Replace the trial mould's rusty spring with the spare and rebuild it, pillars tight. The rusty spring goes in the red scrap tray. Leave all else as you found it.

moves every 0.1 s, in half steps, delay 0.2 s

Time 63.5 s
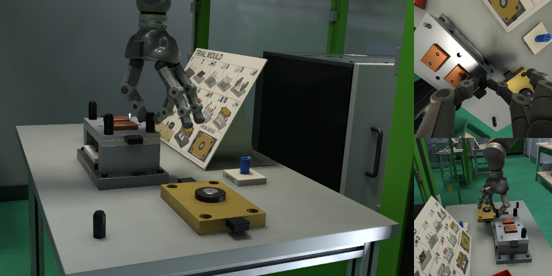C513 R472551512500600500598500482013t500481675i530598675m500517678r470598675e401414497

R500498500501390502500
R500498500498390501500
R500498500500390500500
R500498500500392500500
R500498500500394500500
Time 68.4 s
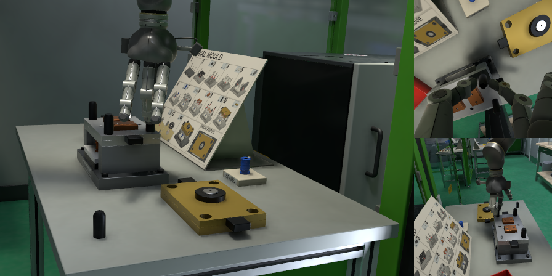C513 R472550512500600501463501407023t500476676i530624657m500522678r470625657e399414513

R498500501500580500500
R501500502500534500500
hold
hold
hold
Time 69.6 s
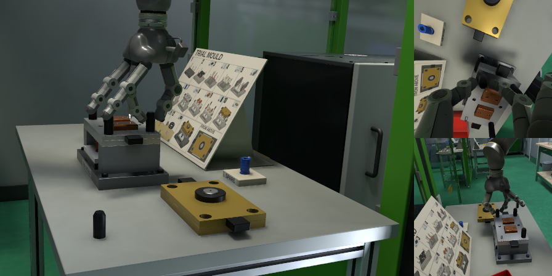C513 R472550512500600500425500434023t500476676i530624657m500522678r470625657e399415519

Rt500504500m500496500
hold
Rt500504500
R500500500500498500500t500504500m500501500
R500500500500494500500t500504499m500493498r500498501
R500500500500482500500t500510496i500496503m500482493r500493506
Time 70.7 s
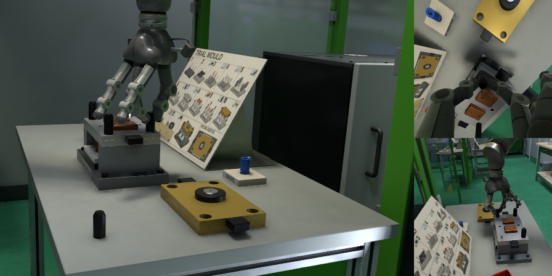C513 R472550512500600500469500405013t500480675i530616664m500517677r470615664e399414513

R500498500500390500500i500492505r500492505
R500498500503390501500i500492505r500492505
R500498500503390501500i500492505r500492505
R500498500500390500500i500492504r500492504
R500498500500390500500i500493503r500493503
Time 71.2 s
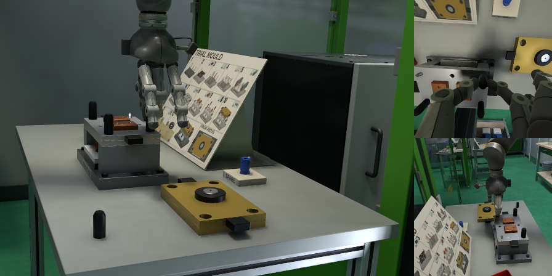C513 R472550512500600500568500427013t500480675i530603672m500517677r470603672e400413504

R499498498500390500500e503504457
R499498498501390502500i500496502r500497502
R499498498501390502500
R500498500500390500500
R500498500500390500500
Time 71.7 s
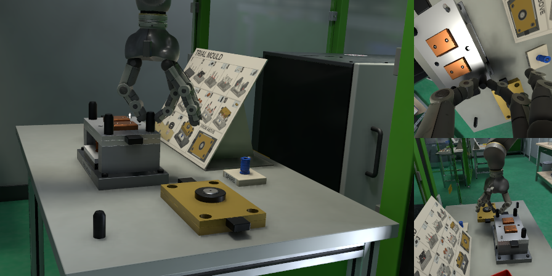C513 R472550512500600500597500525013t500480675i530595676m500517677r470596676e401414493

R500498500501390502500
R500498500501392502500
R500498500500394500500
R500498500500394500500
R500498500500394500500e505512463
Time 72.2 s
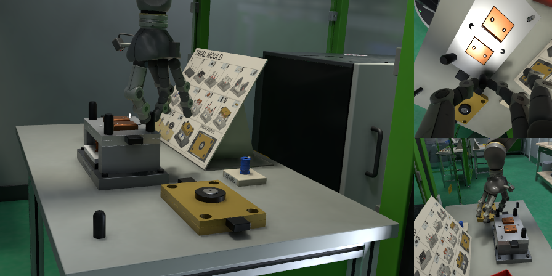C513 R472550512500600500526500597013t500480675i530594677m500517677r470595677e402416485

R500498500500396500500
R500498500500396500500
R500498500500396500500
R500498500500394500500
R500498500500396500500
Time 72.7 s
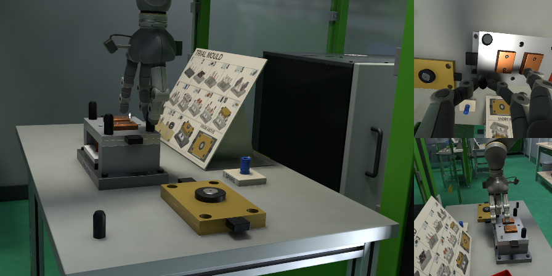C513 R472550512500600500431500572013t500480675i530594677m500517677r470595677e403419475

R500498500500428500500
R500498500500472500500
hold
R500498500499500498500
hold
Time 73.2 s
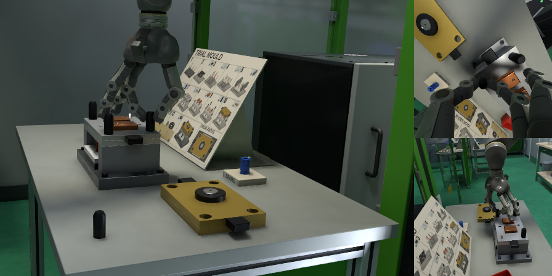C513 R472550512499600500404499527013t500480675i530594677m500517677r470595677e404422471

Rt500516493m500476489
Rt500507498m500489496
R500498500500502500500t500499500m500500501
R500498500500512500500t500498500m500501500
R500500500500528500500t500497500m500502500
R500500500500556500500e499494510
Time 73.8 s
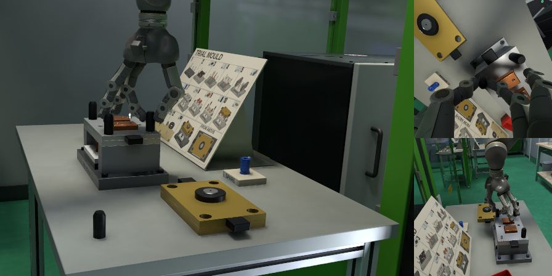C513 R472550512500600500404500529016t500479676i530594677m500519678r470595677e404421472

R500500500500586500500
R500500500500602500500t500500499
R498500501500604500500m500500499
R500500500500604500500i500504498r500504498
R500500500500606500500t500499500i500510495m500501500r500510495
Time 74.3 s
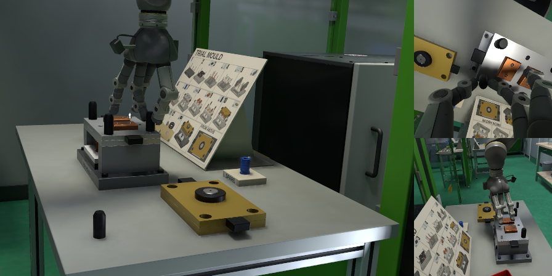C513 R472550512500600500447500585020t500477675i530594677m500520678r470595677e403418478

R500498500500606500500i500511495r500511494e497490527
R500500500500604500500t500499501i500513493r500512493
R499500498500606500500i500514491r500514491
R500500500500608500500i500513491m500501501r500514490
R498500501500610500500i500512491m500501500r500512491
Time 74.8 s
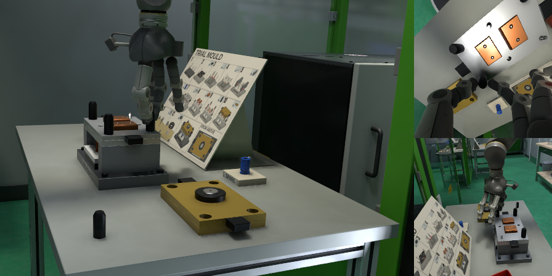C513 R472550512500600500554500584022t500476675i530610668m500521678r470611668e402415487

R498500501500610500500i500509493m500501500r500508493
R500498500500610500500r500505496
R500498500500610500500i500503497r500502498
R500500500500610500500t500499500r500504496e497498527
R500500500500610500500i500501498r500503497
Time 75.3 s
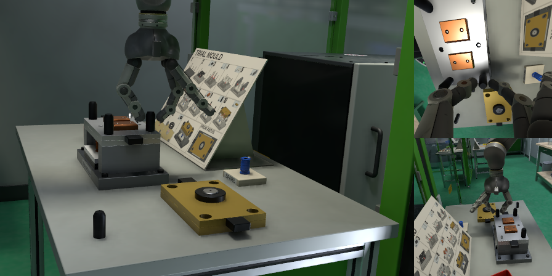C513 R472550512500600500600500504023t500476676i530623658m500522678r470621660e401413497

R500500500500608500500i500504496r500504496
R498500501500610500500i500503497
R498500501500610500500i500503497
R500500500500608500500i500503497
R500500500500610500500i500503497
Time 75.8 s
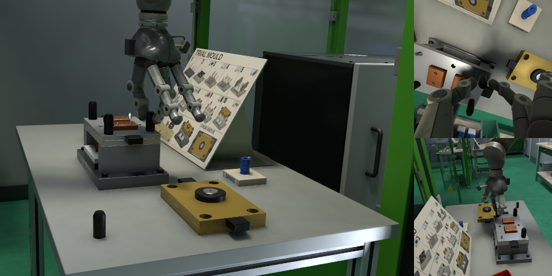C513 R472550512500600500551500414024t500475676i530620661m500522678r470622660e400413506

R500500500500610500500i500503497
R500500500498610501500i500503497e498504533
R500500500498610501500i500506494
R500500500499592498500i500507494
R500500500499548498500
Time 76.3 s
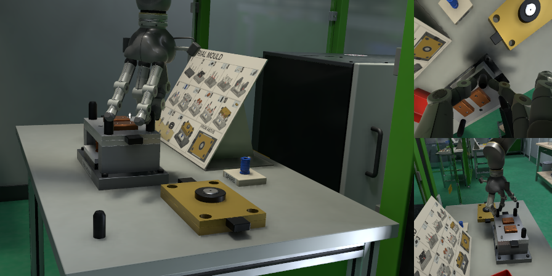C513 R472550512500600500450500414024t500475676i530618663m500522678r470622660e399414516

Ri500504497
Ri500503497
hold
Rt500505500m500495500r500503497
hold
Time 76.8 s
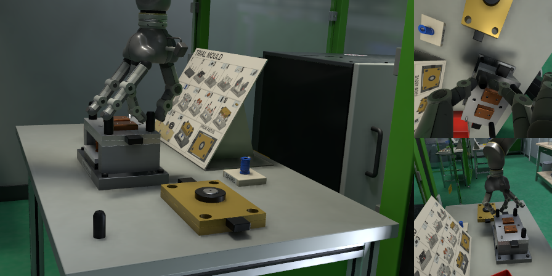C513 R472550512500600500425500434024t500475676i530624658m500522678r470622660e399414519

Rt500505500
R500500500500498500500t500501499
R500500500500492500500t500508497i500496504m500487495r500501499
R500500500500480500500t500515494i500493506m500477490r500498502
R500500500500456500500t500518492i500493506m500472486r500494505
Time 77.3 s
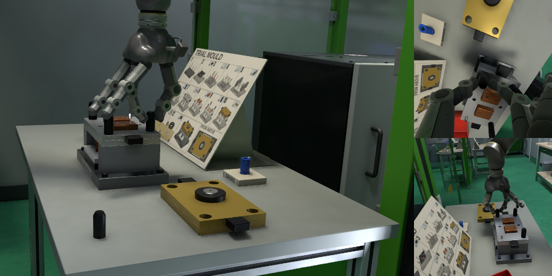C513 R472550512500600500427500432016t500479676i530625657m500518678r470621661e399414518

R500498500500422500500i500492506m500473487r500492506
R500498500500398500500t500518493i500492506m500472487r500492506
R500498500500390500500i500492506r500494504
R500498500500390500500i500492505r500494504
R500498500501390502500i500492505r500495503e503498457
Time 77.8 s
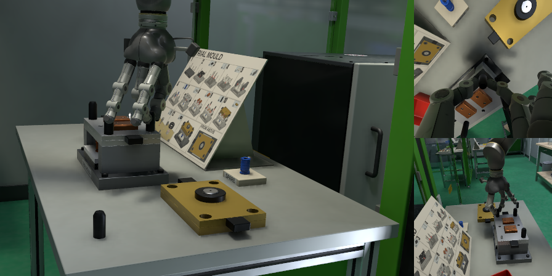C513 R472550512500600500484500401014t500480675i530614666m500517677r470612668e399413511

R500498500501390502500i500492505r500495503
R499498498500392500500i500492505r500495503
R499498498500392500500
R499498498500390500500r500496502
R499498498501390502500
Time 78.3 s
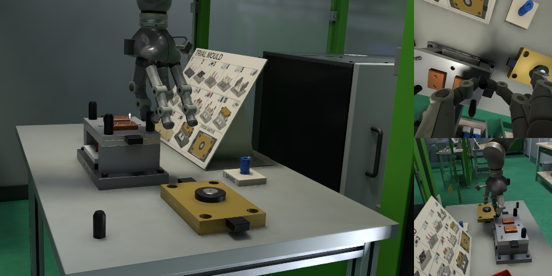C513 R472550512500600499578499438014t500480675i530602674m500517677r470604672e400413501

R499498498501390502500e506504458
R500498500500390500500r500497501
R499498498500390500500
R499498498500390500500r500497501
R500498500501390502500r500496502
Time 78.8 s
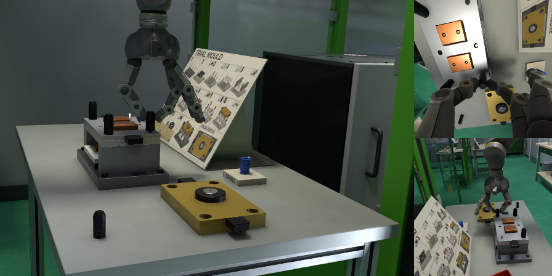C513 R472550512500600500592500539014t500480675i530600675m500517677r470599674e401414491

R500498500501392502500
R500498500500394500500
R500498500500394500500e504512461
R502498499500394500500
R502498499500394500500
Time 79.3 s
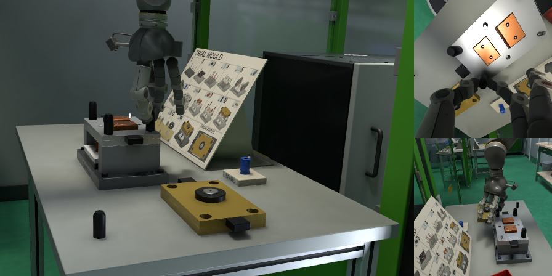C513 R472550512500600500512500599014t500480675i530600675m500517678r470595676e402417482

R500498500500394500500
R500498500500396500500
R500498500500396500500
R500498500500400500500e505518463
R500498500500436500500
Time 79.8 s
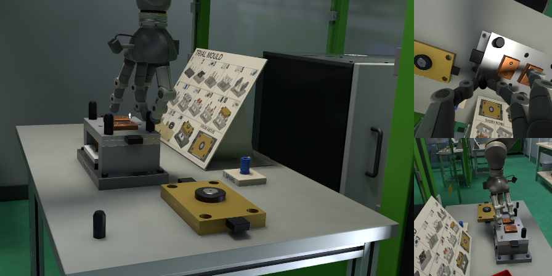C513 R472550512500600500421500562014t500480675i530600675m500517678r470595677e404420473

R500498500500478500500
hold
hold
hold
hold
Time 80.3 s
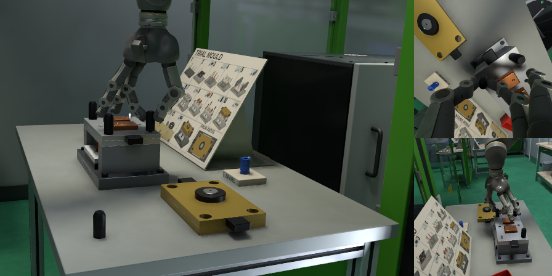C513 R472550512500600500404500527014t500480675i530600675m500517678r470595677e404422470

R501496502
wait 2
Rt500510496m500484493
R501496502500504500500t500501500m500498500
R500496500500516500500t500499500m500501500
R498498501500534500500t500497500m500502500
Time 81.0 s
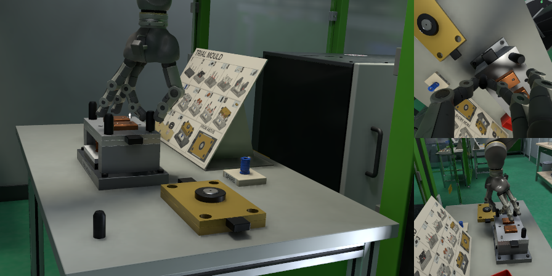C513 R472550512499600500405500530016t500480676i530600675m500519678r470595677e404422470

R498500501500564500500m500502499e498492513
R500500500500592500500
R500500500500604500500t500499500
R500500500500606500500i500508495r500510495
R497500499500606500500t500499500i500514491r500517491
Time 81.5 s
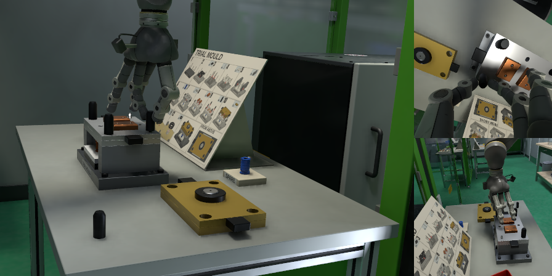C513 R472549512500600500443500582021t500477676i530600675m500521678r470595677e403419475

R499498498500606500500i500514491r500517490e495488528
R500498500500604500500t500499500i500515490m500501500r500514491
R500500500500604500500i500511491r500511492
R498500501498606501500i500509493r500510492
R500500500498604501500r500507494
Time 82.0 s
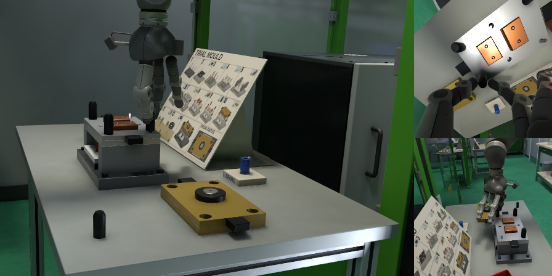C513 R472549512500600501541500591023t500476676i530619662m500522678r470617664e402416484

R500500500500606500500i500503497
R500500500500608500500r500503497e496494525
R500498500500610500500i500501499
R500498500500610500500r500503497
R498500501499608498500
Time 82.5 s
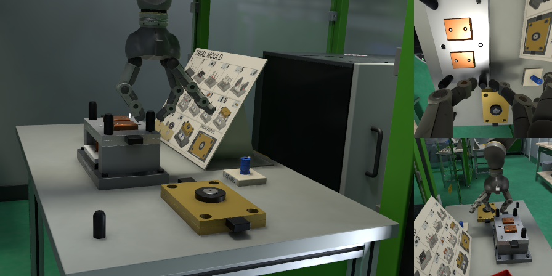C513 R472549512500600500599500511023t500476676i530624657m500522678r470622660e401414493

R498500501499608498500
R500500500500610500500r500504496
R500500500500610500500
R500500500500610500500e496500530
R500500500500610500500r500504496
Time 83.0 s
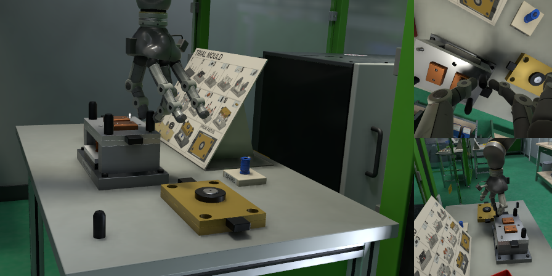C513 R472549512500600500557500418023t500476676i530625657m500522678r470622659e400413503

R500500500500610500500
R500500500500610500500
R498500501500610500500
R500500500498610501500
R500500500498584501500e498502526
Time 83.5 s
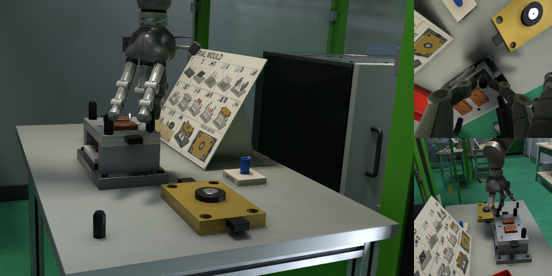C513 R472549512500600501446500416023t500476676i530625657m500522678r470622660e399413513

R501500502499538498500
hold
hold
R500500500
hold
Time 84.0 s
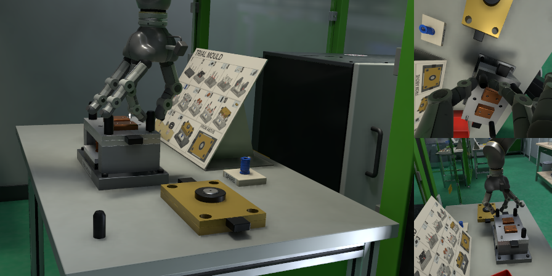C513 R472549512500600500425500434023t500476676i530625657m500522678r470622660e398414516

hold
R499502498
hold
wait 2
Rt500505500m500496500r500503497
hold
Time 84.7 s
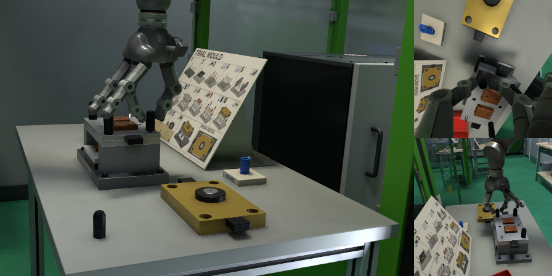C513 R472550512500600500425500434023t500476676i530625657m500522678r470622660e399414516

Rt500505500m500496500
R500500500500496500500t500499500m500496500
R500500500500482500500t500504498i500499501m500495498r500503497
R500500500500464500500t500511496i500494505m500484494r500500499
R500500500500434500500t500518493i500493506m500475489r500497503
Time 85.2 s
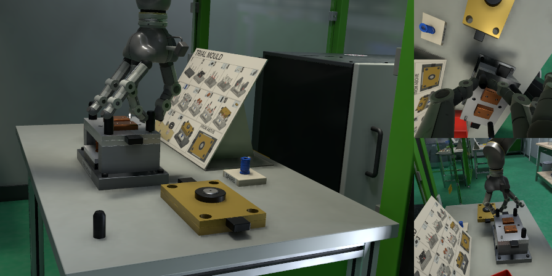C513 R472550512500600500429500429017t500479676i530625657m500519678r470621661e399414515

R500498500500404500500t500519492i500492506m500473487r500494505
R500498500500392500500t500519492i500492506r500494505
R499498498500390500500i500492506r500493505
R499498498500390500500i500492505
R499498498500390500500i500492505r500496503e503500457
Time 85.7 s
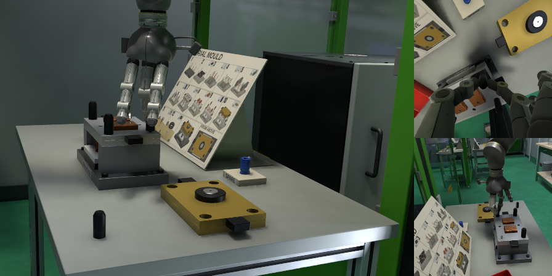C513 R472550512500600500520500402013t500481675i530612667m500517677r470611668e399413508

R499498498500390500500i500492505r500495503
R499498498501390502500i500492505m500473487r500496502
R500498500501390502500i500492505r500499501
R499498498500390500500i500493503r500497502
R499498498500390500500
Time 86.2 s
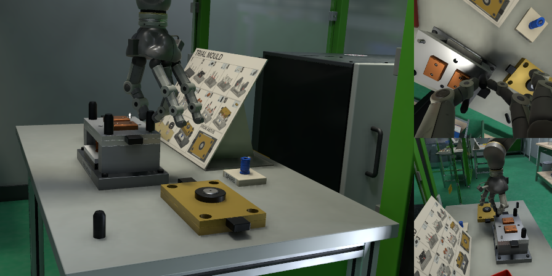C513 R472550512500600500592500460013t500481675i530601674m500517677r470606671e401413498

R499498498500390500500i500497501r500499501
R500498500501390502500i500498501e504508459
R500498500501390502500
R500498500500392500500r500502498
R500498500500394500500
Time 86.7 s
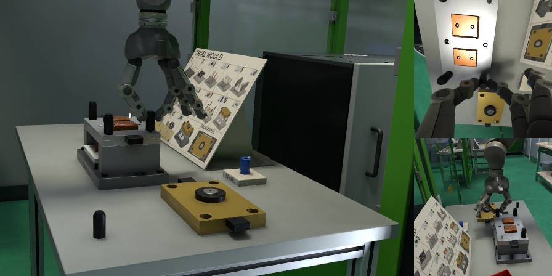C513 R472550512500600500572500569013t500481675i530595676m500517677r470606672e402415488

R500498500500396500500r500501499
R500498500500396500500r500496502
R500498500500394500500r500494503
R500498500500396500500e506514462
R500498500500396500500r500495503
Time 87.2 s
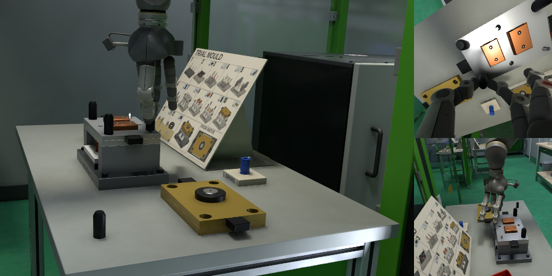C513 R472550512500600500489500599013t500481675i530595676m500517677r470603673e403417479

R500498500500396500500r500495502
R500500500500396500500
R500500500500394500500e506522462
R500500500500418500500r500498501e506526458
R500500500500464500500
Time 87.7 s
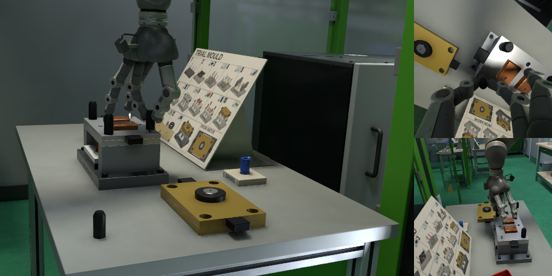C513 R472549512500600500409500542013t500481675i530595676m500517677r470596675e404422469

hold
hold
hold
R499484498500500500500
R498468497
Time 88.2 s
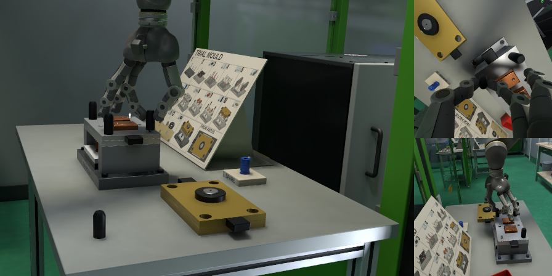C513 R472549512500600500404500527013t500481675i530595676m500517677r470595676e404424466

R496458484500508500500
R492454465500520500500
R485466440500546500500
R478484416500572500500e455474481
R477496405501590502500
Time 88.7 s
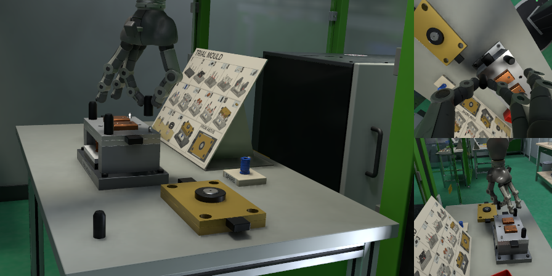C513 R470540504500600500411500545013t500481675i530595676m500517677r470595676e396417465

R476504403501598502500
R477506405500600500500
R475508406498600501500
R476512403498602501500
R477520405500602500500e486498487
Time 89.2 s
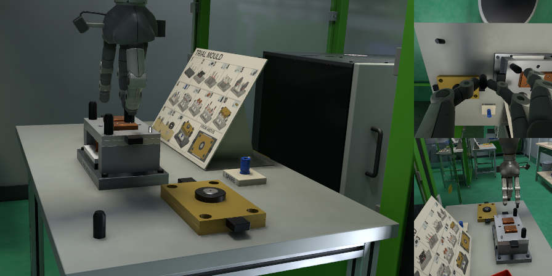C513 R463541475500600500492500600013t500481675i530595676m500517677r470595676e386411463

R478532411500600500500
R478546416498598501500
R482560427498596501500
R485572440500590500500
R489584456500566500500
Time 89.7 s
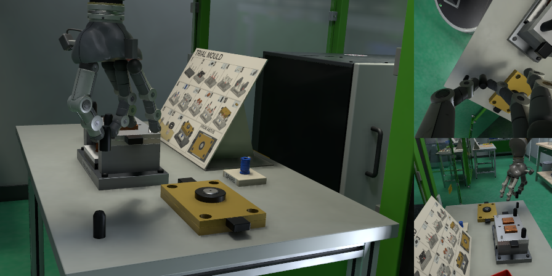C513 R458551454500600500571500570013t500481675i530595676m500517677r470595676e387413459

R493588472497538499500
R498582488497518499500
R499570498
R498548501
R499528503
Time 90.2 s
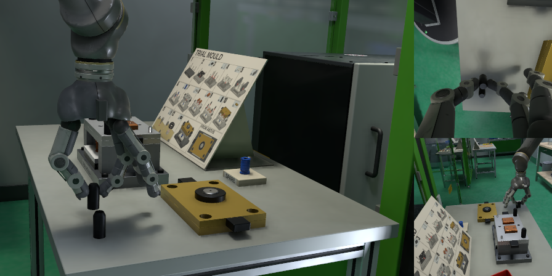C513 R456574446499600500592501540013t500481675i530595676m500517677r470595676e398425455

hold
R500502500
hold
hold
hold
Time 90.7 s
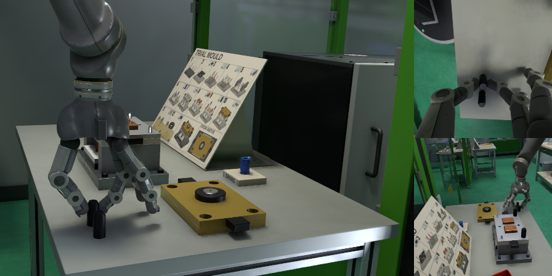C513 R456578446500600500591500541013t500481675i530595676m500517677r470595676e400427454

hold
hold
R501500502
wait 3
Rt500509497m500486495
Rt500499500m500499500
Rt500498500m500501500
R500498500t500497500m500502500
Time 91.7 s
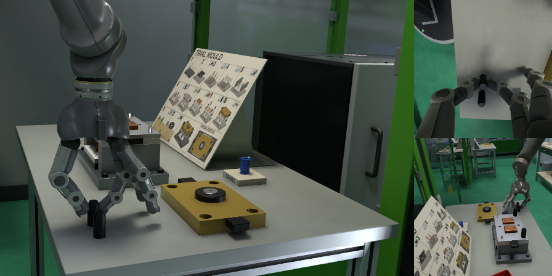C513 R456577447500600500591500541016t500479676i530595676m500519678r470595676e400427454

R500484500t500498500m500503500
R499466503502502499500
R498456513502514499500e475472509
R497456524500530500500t500498500i500513493r500514493e481468524
R499460535500560500500i500517491m500501500r500519489
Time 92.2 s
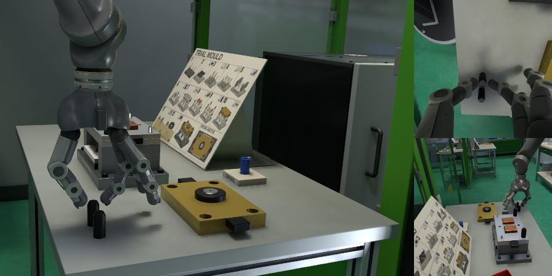C513 R455570449500600500594500534021t500477676i530595676m500522678r470595676e397423456

R498466542500586500500i500520488r500518489
R495470544501598502500i500516489m500501500r500515490
R496472546501602502500i500512490r500512491
R497474548500604500500i500508493r500509493
R497474548500604500500i500505496
